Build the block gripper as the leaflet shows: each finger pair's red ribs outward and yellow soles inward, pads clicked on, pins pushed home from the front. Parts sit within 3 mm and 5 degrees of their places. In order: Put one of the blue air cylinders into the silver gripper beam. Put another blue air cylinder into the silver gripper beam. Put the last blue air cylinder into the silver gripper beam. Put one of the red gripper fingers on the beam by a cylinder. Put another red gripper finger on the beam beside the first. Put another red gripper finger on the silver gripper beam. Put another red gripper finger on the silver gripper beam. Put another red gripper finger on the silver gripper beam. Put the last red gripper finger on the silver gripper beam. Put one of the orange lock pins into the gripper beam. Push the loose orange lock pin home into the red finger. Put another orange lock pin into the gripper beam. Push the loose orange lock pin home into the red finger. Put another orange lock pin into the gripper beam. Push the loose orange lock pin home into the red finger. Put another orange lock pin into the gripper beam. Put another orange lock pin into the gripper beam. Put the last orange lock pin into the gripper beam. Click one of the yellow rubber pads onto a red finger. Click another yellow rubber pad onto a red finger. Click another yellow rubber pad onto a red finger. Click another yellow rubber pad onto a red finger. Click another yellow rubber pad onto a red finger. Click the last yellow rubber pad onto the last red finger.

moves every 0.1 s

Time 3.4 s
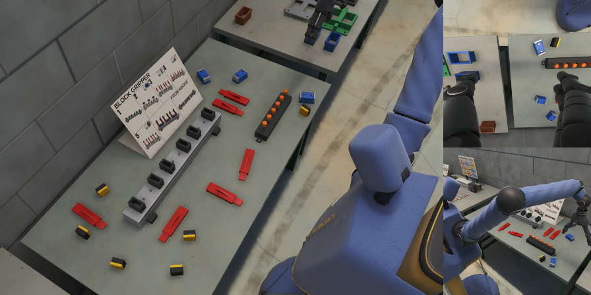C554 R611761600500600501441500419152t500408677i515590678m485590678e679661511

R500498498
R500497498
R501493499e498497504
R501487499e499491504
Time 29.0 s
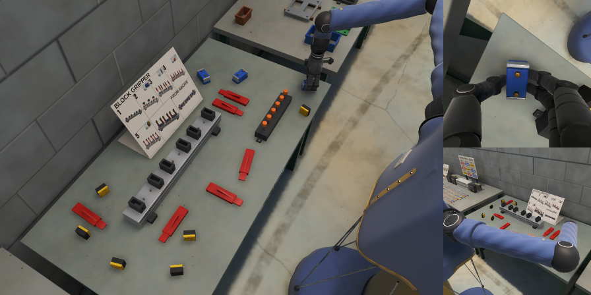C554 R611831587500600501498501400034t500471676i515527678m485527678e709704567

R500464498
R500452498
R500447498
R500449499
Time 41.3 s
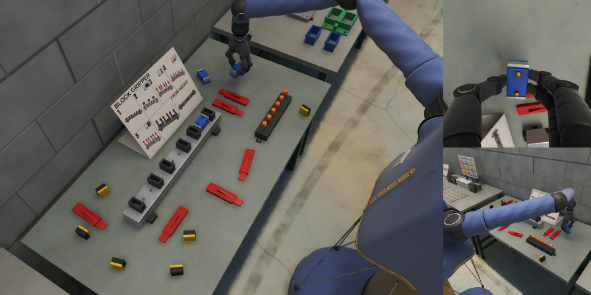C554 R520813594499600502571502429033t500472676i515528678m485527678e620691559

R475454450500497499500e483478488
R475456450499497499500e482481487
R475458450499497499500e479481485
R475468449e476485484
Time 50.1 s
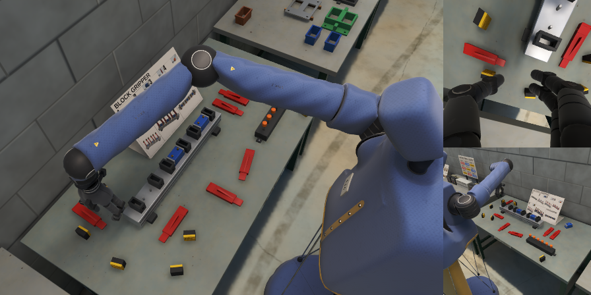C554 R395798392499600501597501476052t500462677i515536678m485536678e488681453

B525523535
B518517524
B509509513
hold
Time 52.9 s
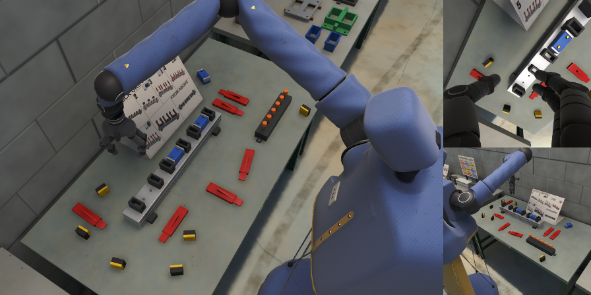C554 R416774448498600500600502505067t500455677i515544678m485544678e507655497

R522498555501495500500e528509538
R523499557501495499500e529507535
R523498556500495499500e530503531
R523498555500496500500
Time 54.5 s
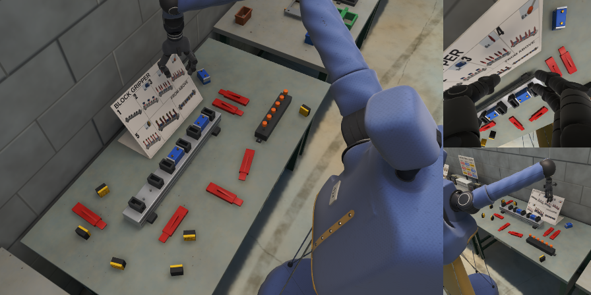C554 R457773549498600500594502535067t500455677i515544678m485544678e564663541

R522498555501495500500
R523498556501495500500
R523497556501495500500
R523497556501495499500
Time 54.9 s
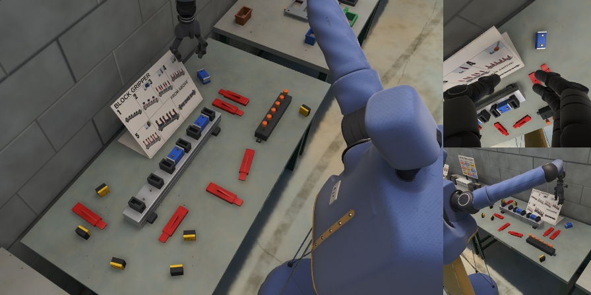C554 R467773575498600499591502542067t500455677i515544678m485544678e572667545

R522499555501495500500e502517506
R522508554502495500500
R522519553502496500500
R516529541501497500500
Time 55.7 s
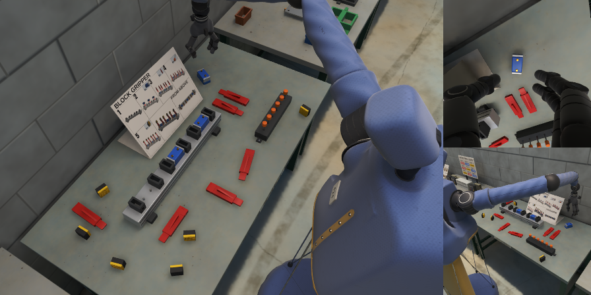C554 R479798604499600500587501550067t500455677i515544678m485544678e572684549

R500541497
R501541498
R501540498
R501532498
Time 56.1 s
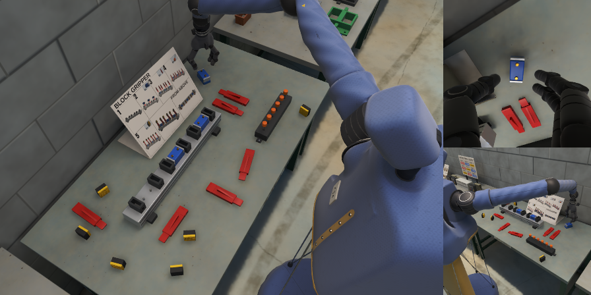C554 R479817604499600500587501550067t500455677i515544678m485544678e569692549

R500521498e493519500
R500508499e495515500
hold
R501498498
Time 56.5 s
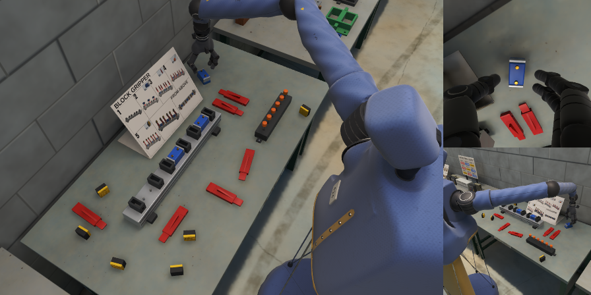C554 R479821604499600500587501550067t500455677i515544678m485544678e569696550

hold
hold
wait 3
R501496498
hold
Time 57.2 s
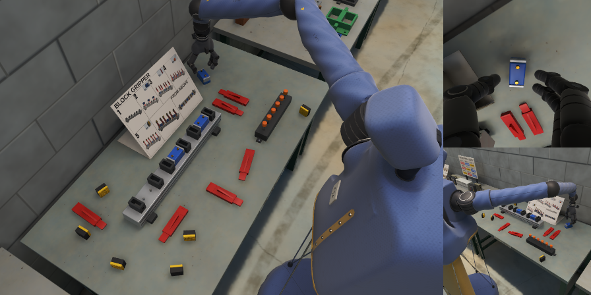C554 R478821604498600500587501550067t500455677i515544678m485544678e569696550

R500497498
hold
hold
R501505499t500503500i500496500m500496500e491510498
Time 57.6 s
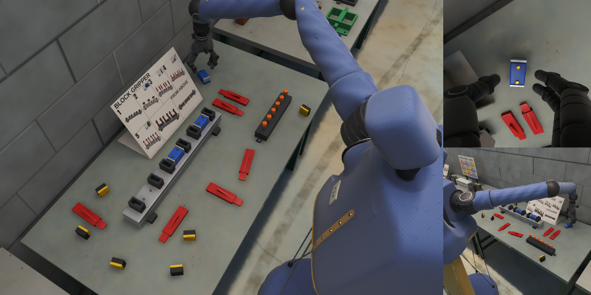C554 R478821604498600500587501550067t500455677i515544678m485544678e569696550

R500513499t500505500i500495500m500495500e489519498
R500520499t500505500i500495500m500495500e491526499
R501524499t500505500i500495500m500494500e491525499
R502520499t500505500i500494500m500494500
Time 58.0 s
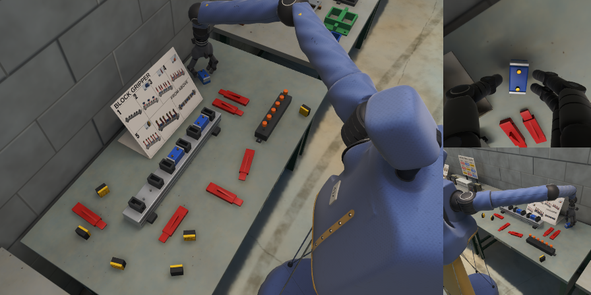C554 R478830604499600500587501550057t500460677i515539678m485539678e568704550

R501511498t500505500i500494500m500494500
R501504498t500505500i500494500m500494500
Rt500505500i500494500m500494500
Rt500505500i500494500m500494500
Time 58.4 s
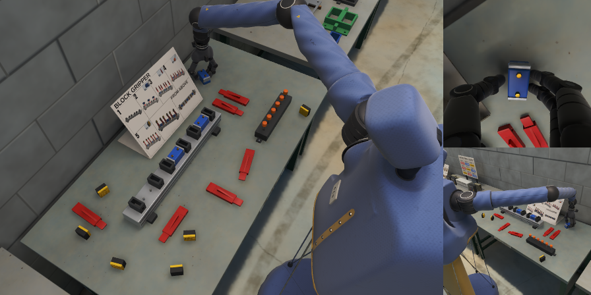C554 R478834604498600500587501550044t500466677i515532678m485532679e567706550

Rt500505500i500494500m500499500
Rt500505500i500494500
Rt500501499i500498499m500498499
Rt500510497i500491497m500489497
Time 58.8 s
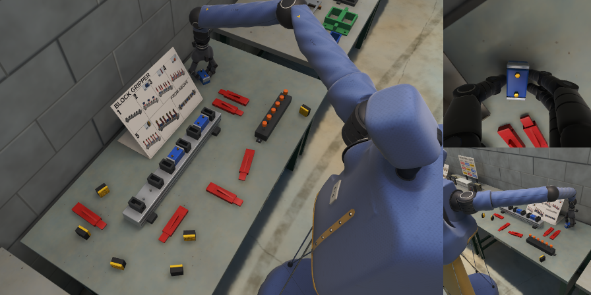C554 R478833604498600500587501550038t500469677i515529679m485530678e567706550

Rt500521492i500482493m500481494
R501496499t500529488i500477491m500477492
R501489499i500478492m500478493
R501480498
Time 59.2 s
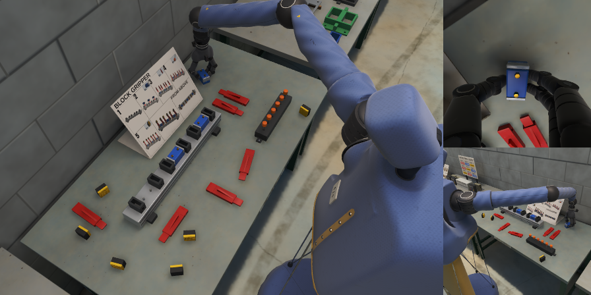C554 R478832604498600500587501550034t500471676i515527678m485527678e568705550

R501467498
R500455498i500478492
R500449498
R501449498
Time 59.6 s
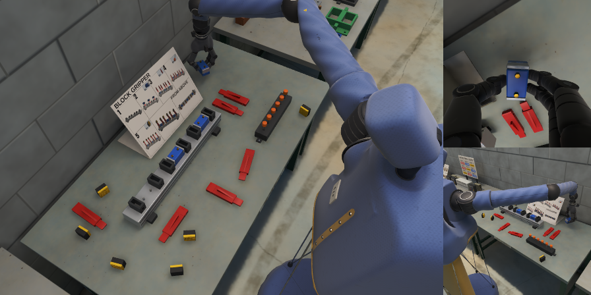C554 R478815604498600501587501550034t500471676i515527678m485527678e572699551

R501450498
R500450498e493482496
R500450496
R498450492500501499500
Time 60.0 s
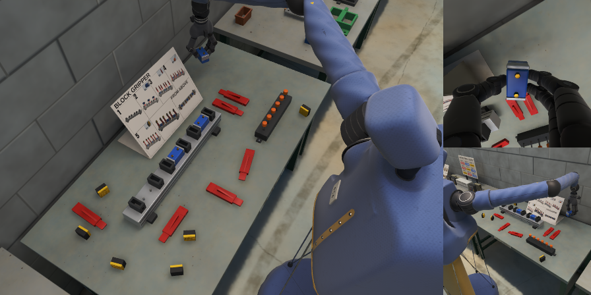C554 R478795603498600501587502550034t500471676i515527678m485527678e575691551

R496455481500503499500
R493460471500505499500e495479495
R491466461500506499500e495474494
R487473450500508499500e494478494
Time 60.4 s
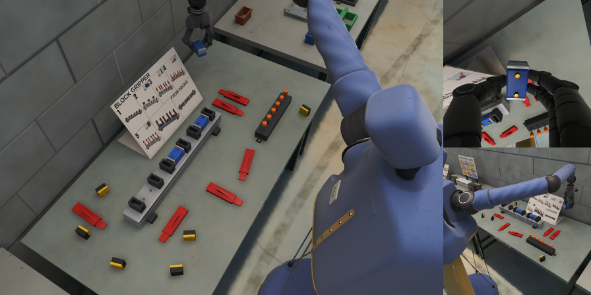C554 R475778592498600501590501544034t500471676i515527678m485527678e577682550

R486482444499509500500e493485495
R485491442499510500500e491492496
R485497441499510499500e488497496
R485498441499509500500e486498496
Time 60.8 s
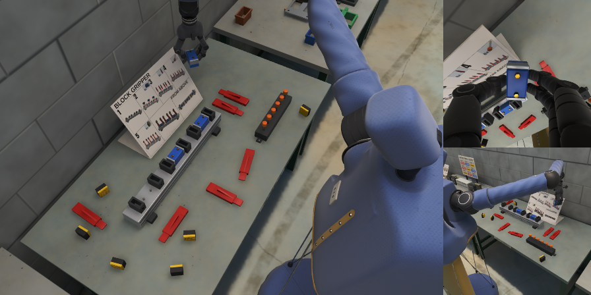C554 R467774568498600502595501530034t500471676i515527678m485527678e575677548

R486499442499509500500e485497495
R486498441499510500500
R485498441499510500500
R485498441499510500500e476487489
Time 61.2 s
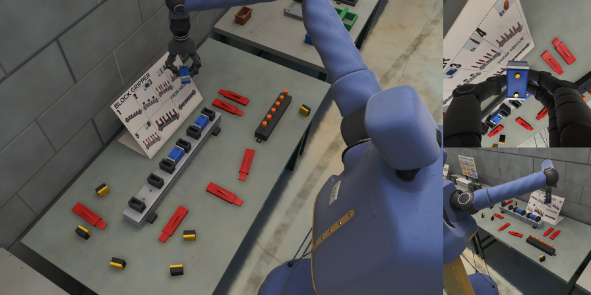C554 R461774543498600502599501516034t500471676i515527678m485527678e569675546

R485498441499510500500e476482487
R485497441499509500500e473489487
R486499441499509500500e471495487
R485499442499510500500e472496487
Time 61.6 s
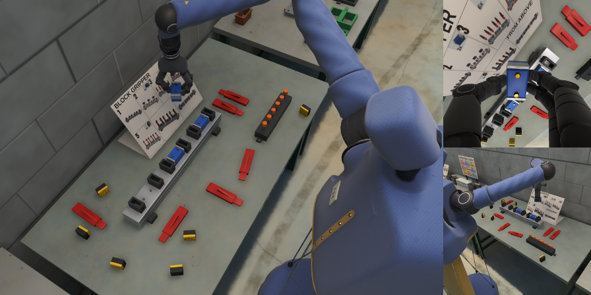C554 R453774518499600502600501501034t500471676i515527678m485527678e558669540

R485498442499510500500e470496485
R485499441499509500500e467497483
R485498441499509500500e467495481
R485498442499510500500e467484475
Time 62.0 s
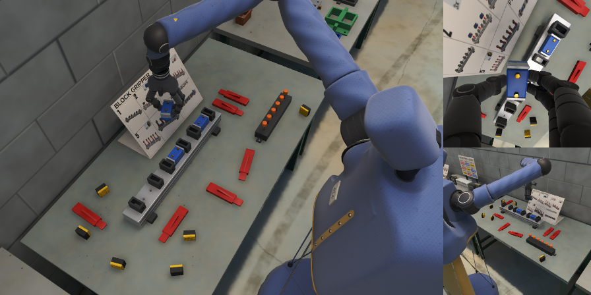C554 R446774493499600502599501486034t500471676i515527678m485527678e544665533

R485498441499510500500e467484473
R486497442500509501500e467493475
R486501442500509501500e466499475
R486507443499509500500e464504474
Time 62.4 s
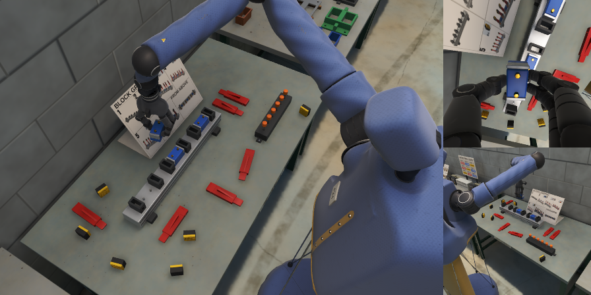C554 R439775467499600502596502472034t500471676i515527678m485527678e529660520

R485516443499510500500e462509472
R485528442500510500500
R486536443500509500500
R486539444499509501500
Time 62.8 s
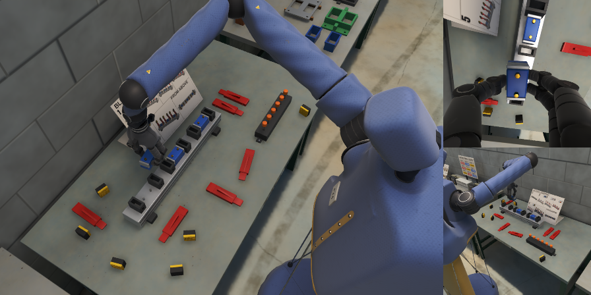C554 R432787442500600502591501458034t500471676i515527678m485527678e510666506

R487539451499508501500e465528471
R492539464500506501500e472526476
R496534478500504501500e482524486
R499525491e491518495
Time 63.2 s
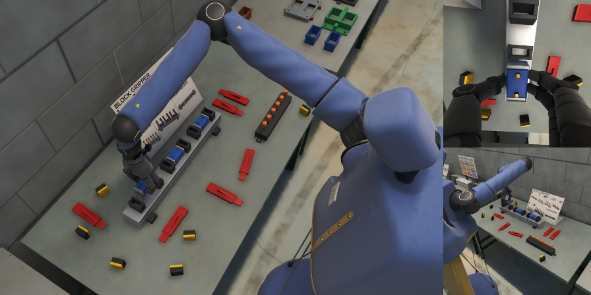C554 R427804426500600502586501449034t500471676i515527678m485527678e497676495

R501513499499500501500
R502504500
hold
hold
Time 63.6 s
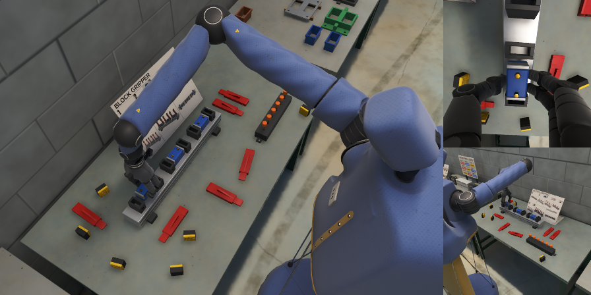C554 R427808426500600501586501449034t500471676i515527678m485527678e497679496

hold
R500498499
hold
Rt500527490i500478493m500477492
hold
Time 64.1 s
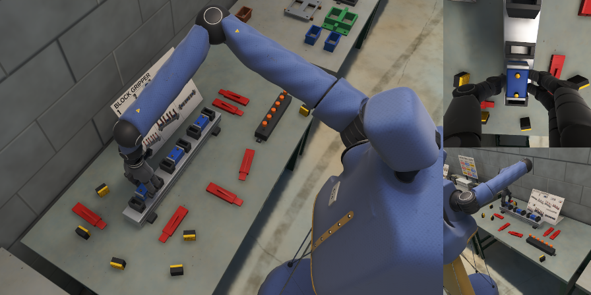C554 R427808426500600501586501449034t500471676i515527678m485527678e497679496

hold
R501499499
R501501498499500500500
R502502498498500500500
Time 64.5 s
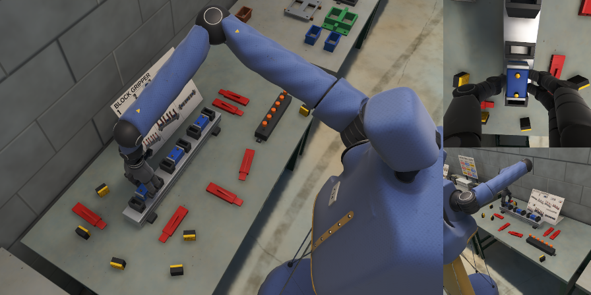C554 R427809426500600501586501449034t500471676i515527678m485527678e497679496

R502503499
R502505499499500500500
R501506498
R501506498
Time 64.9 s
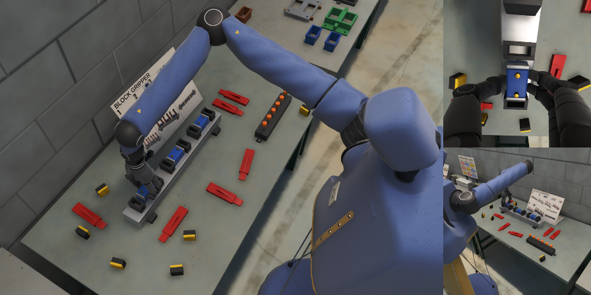C554 R427812426500600499586500449034t500471676i515527678m485527678e497682497

R501507498
R501506499
R501504499
hold
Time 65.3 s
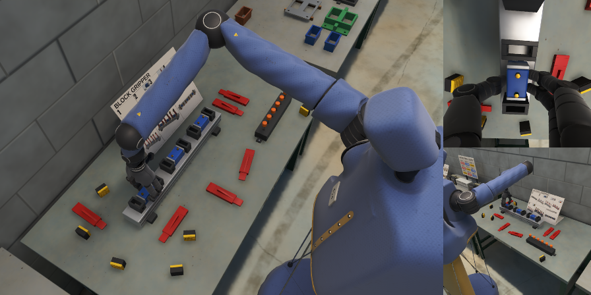C554 R427815425500600499586500449034t500471676i515527678m485527678e496684497

R501500499
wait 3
R501499499t500514496i500488497m500488497
R500498499t500499500i500499500m500499500
Rt500499500i500501500m500501500
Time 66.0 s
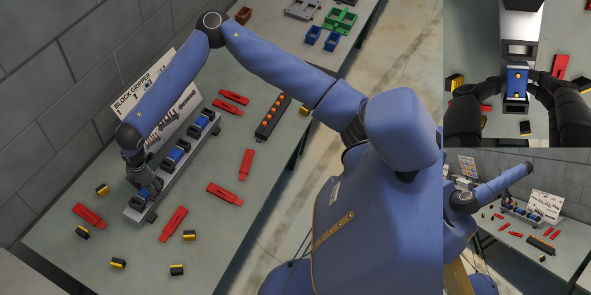C554 R427815425500600499586500449036t500470676i515528678m485529678e496684497

Rt500498500i500503500m500503500
Rt500497500i500503500m500503500
Rt500492500i500508500m500508500
hold
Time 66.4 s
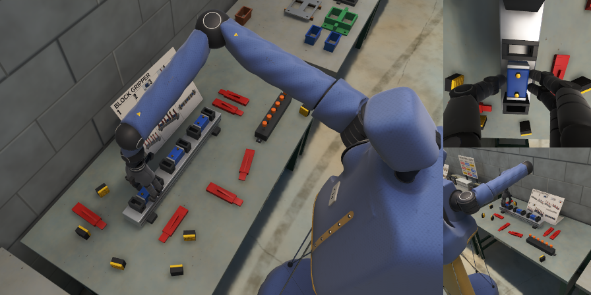C554 R427815425500600499586500449047t500464676i515534678m485534678e496684497

hold
hold
hold
Rt500500501
hold
hold
R501499499
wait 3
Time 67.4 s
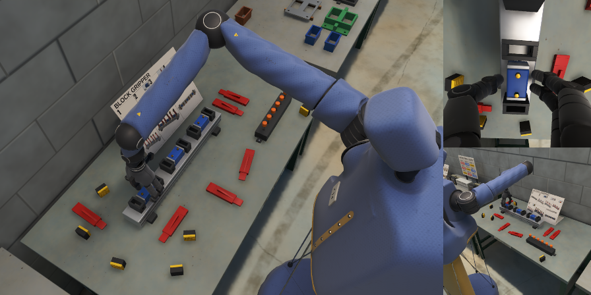C554 R427815425500600499586500449054t500461677i515538678m485538678e496684497

R501477499
R501457499e507476501
R501456498
R501469497
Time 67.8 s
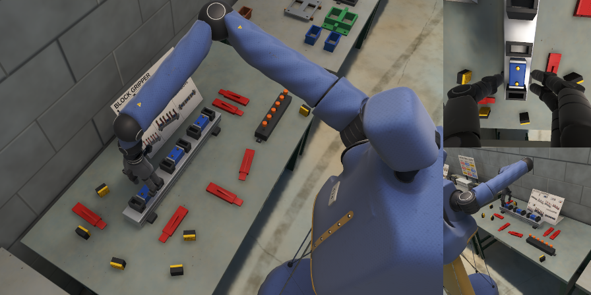C554 R427802425499600499586500449054t500461677i515538678m485538678e499676498

R500484499
hold
hold
hold
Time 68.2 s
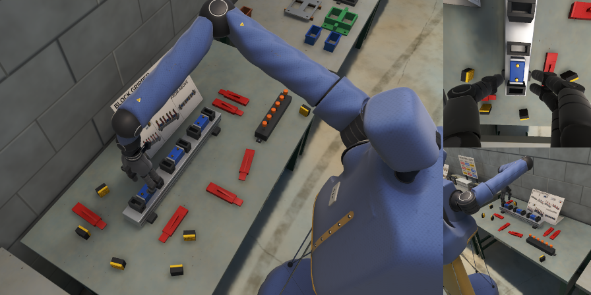C554 R427798425500600499586500449054t500461677i515538678m485538678e500674498

B500501500
B501506497
B503515491
B505526484
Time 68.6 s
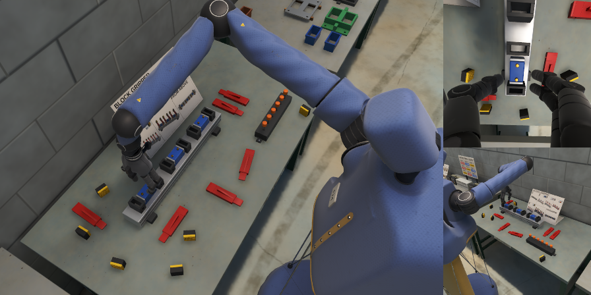C554 R427798425500600499585500448054t500461677i515538678m485538678e500674496

B507536478
B509545473
B511552468
B512557465
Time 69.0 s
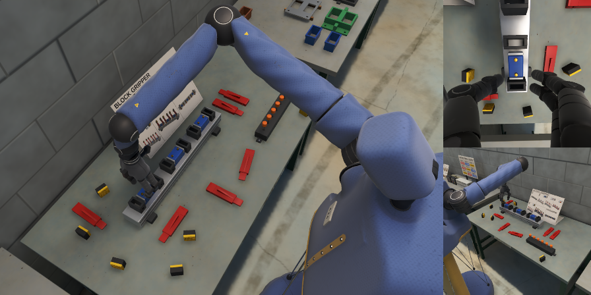C554 R425798421500600499581500441054t500461677i515538678m485538678e504674486

B513561463
B514564461
B514564461
B513561463
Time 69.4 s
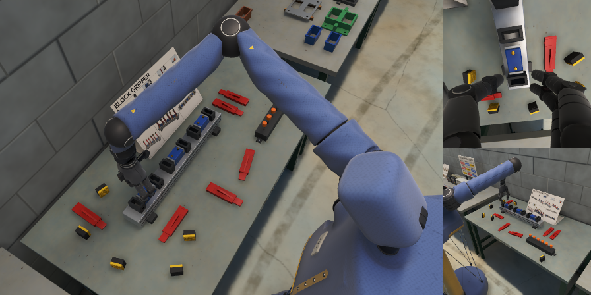C554 R423798418499600499573500432054t500461677i515538678m485538678e509674473

B512558465
B510552468
B509544473
B507536479
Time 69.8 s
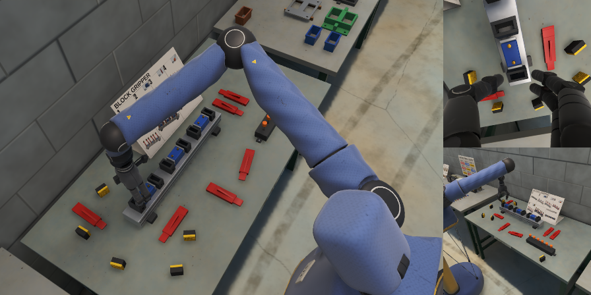C554 R421798414499600499566500425054t500461677i515538678m485538678e513674461

B505526485
B503515491
hold
hold
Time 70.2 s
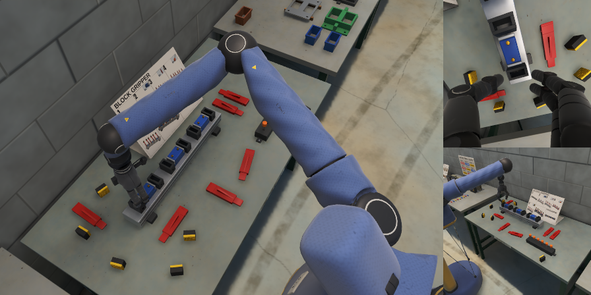C554 R420798413499600499564500423054t500461677i515538678m485538678e513674458

hold
hold
hold
R504499498500508500500t500494500i500506500m500506500
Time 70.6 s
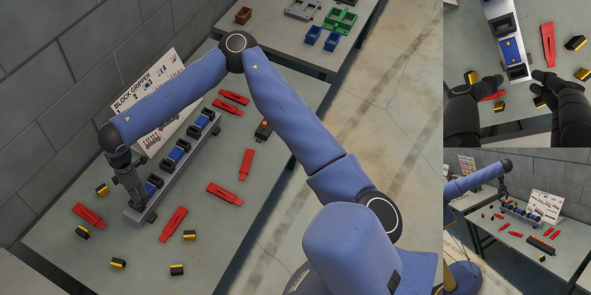C554 R420798414499600499564500423054t500461677i515538678m485538678e513674457

R509499498500517500500t500493500
R514500497500529499500
R517500494501539499500e507512508
R518501493501544499500e508511508
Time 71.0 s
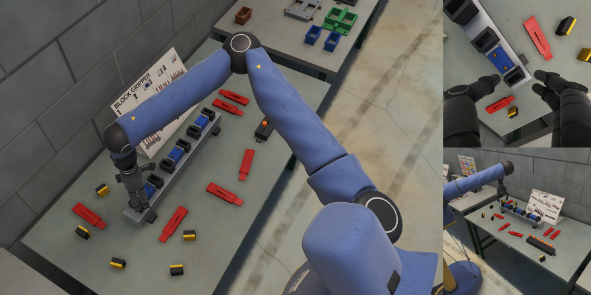C554 R425799413499600499527500404066t500455677i515543678m485543678e516677461

R519501493500545499500i500501500e510512509
R519501493500545499500e510513509
R519501493500545499500e509513508
R518500493500544499500e510512508
